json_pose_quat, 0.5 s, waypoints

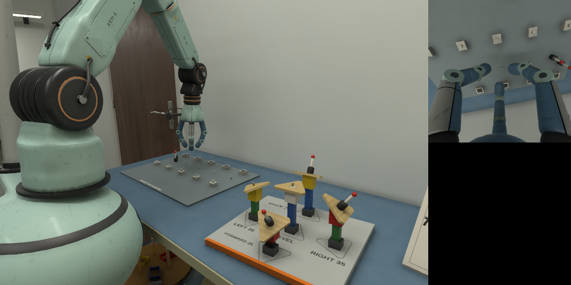R 447 185 110, -2 10 -100, 64 77 6, 32, tips 0 -24 147, 21 12 147, -21 12 147. Base. Camera -153 -591 348, 66 72 -23, 73 -68 -4
{"arm": {"position": [0.447, 0.185, 0.110], "rotation": [0.026, -0.339, -0.940, -0.043], "gripper": 0.032, "thumb": [0.000, -0.024, 0.147], "index": [0.021, 0.012, 0.147], "middle": [-0.021, 0.012, 0.147]}, "base": [0.000, 0.000, 0.000]}

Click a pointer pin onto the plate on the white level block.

{"arm": {"position": [0.479, 0.346, 0.073], "rotation": [0.002, -0.264, -0.964, 0.000], "thumb": [0.000, -0.025, 0.147], "index": [0.021, 0.013, 0.146]}}
